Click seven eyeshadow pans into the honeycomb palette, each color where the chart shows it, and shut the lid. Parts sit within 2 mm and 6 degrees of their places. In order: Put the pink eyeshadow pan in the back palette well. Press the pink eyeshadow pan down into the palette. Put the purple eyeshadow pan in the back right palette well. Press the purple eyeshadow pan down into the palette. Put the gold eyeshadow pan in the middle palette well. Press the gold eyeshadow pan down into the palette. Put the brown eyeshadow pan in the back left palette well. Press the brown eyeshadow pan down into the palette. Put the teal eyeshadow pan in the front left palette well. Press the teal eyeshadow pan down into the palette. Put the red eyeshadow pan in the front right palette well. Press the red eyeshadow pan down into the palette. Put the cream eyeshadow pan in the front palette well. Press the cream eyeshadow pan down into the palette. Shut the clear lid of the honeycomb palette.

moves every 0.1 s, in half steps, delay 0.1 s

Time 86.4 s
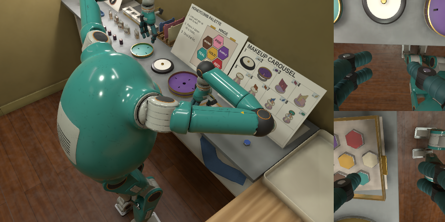C547 R535742469500600500421500439070t500456645i512543646m488542646e576690405 L479702561499600501557501418042t500530645i512471646m488471646e409658582

R488540490
R494530494
R497520497
R499512497498500499500
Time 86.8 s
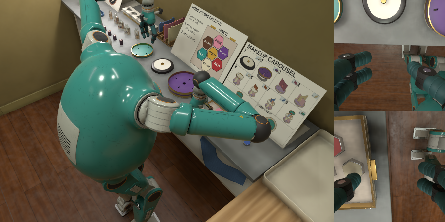C547 R532750467500600501421500439070t500456645i512543646m488542646e575694404 L479702561499600501557501418042t500530645i512471646m488471646e409658582

R500506500
R500504500
hold
hold
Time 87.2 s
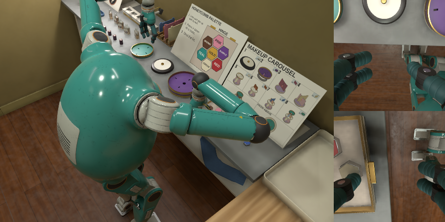C547 R532751467501600500421501439070t500456645i512543646m488542646e575694405 L479702561499600501557501418042t500530645i512471646m488471646e409658582

R500480500
R501456498499502502500
R513430492499510502500
R528420477499518502500
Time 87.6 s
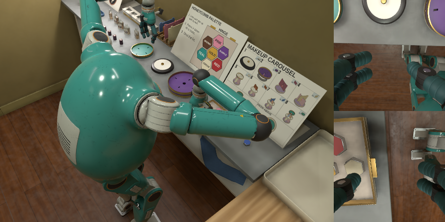C547 R533745467500600500420500440070t500456645i512543646m488542646e576692405 L479702561499600501557501418042t500530645i512471646m488471646e409658582

R546428460500530500500
R563444447500540500500
R571456441500546500500
R572464439500548500500
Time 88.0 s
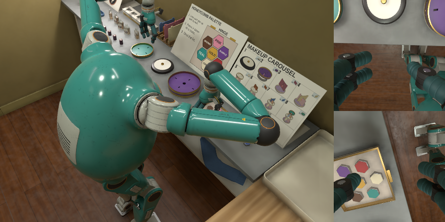C547 R546730456500600500406500466070t500456645i512543646m488542646e574676385 L479702561499600501557501418042t500530645i512471646m488471646e409658582

R572466439500548500500
R571466441498546499500
R563470449498540499500
R549476457500534500500
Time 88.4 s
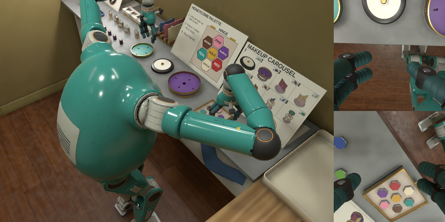C547 R560723443499600500400499500070t500456645i512543646m488542646e566666368 L479702561499600501557501418042t500530645i512471646m488471646e409658581

R535482469500524500500
R523490480498516499500
R511496491
R505498497500502500500
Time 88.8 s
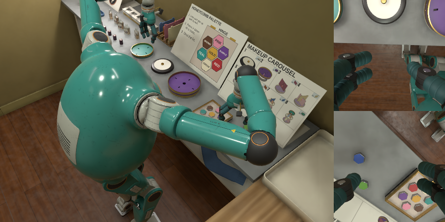C547 R566720438499600500401499513070t500456645i512543646m488542646e562663363 L479702561499600501557501418042t500530645i512471646m488471646e409658582

hold
hold
hold
hold
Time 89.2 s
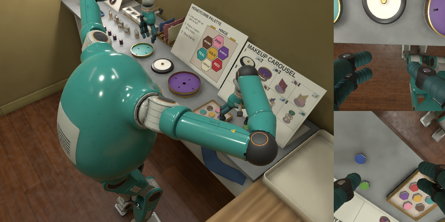C547 R566720438499600500401499513070t500456645i512543646m488542646e562663363 L479702561499600501557501418042t500530645i512471646m488471646e409658582

hold
hold
hold
hold
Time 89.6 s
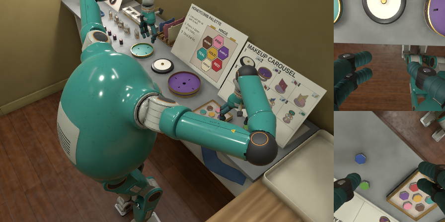C547 R566720438499600500401499513070t500456645i512543646m488542646e562663363 L479702561499600501557501418042t500530645i512471646m488471646e409658582

hold
hold
hold
hold
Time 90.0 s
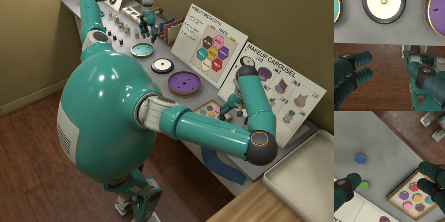C547 R566720438499600500401499513070t500456645i512543646m488542646e562663363 L479702561499600501557501418042t500530645i512471646m488471646e409658582

done
